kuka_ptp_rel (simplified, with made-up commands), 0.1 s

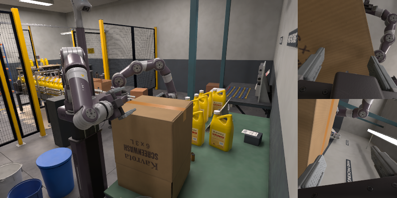R joints 33 44 4 91 -117 -111 96, 441 -216 587, 0 100 0, -49 0 87, 94. L joints 38 57 16 90 -128 -100 73, 381 220 429, 0 -100 -1, -50 -1 86, 93. Torso joints 874. Base. Camera 898 -793 806, -49 82 -29, 86 50 -3

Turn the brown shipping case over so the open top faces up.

R: PTP_REL {A1 0.02, A2 0.50, A3 -0.03, A4 -0.06, A5 -0.16, A6 0.17, A7 -0.40}
L: PTP_REL {A1 -0.05, A2 0.48, A3 0.24, A4 -0.57, A5 0.02, A6 0.11, A7 -0.12}
SET_torso({t1 -8.3})
